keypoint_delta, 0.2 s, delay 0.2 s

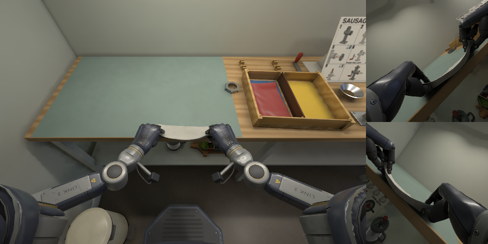R 101 539 323, -29 75 60, -33 -67 67, 0, tips 15 34 124, 17 48 125, 6 45 63, -10 42 56, -22 42 51. L -86 538 323, 29 75 60, -33 67 -67, 0, tips 15 -38 125, 17 -51 126, 6 -45 63, -10 -41 57, -21 -41 52. Base. Head 0 55. Camera 1433, 0 82 57, 100 0 0

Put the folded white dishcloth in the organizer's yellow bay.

R495473521512512486512515488t504533485i507469481m500499501r500500500l501499500 L506470524486516480486520483t504462481i506533480m500500500r500499499l500500500 B500500500
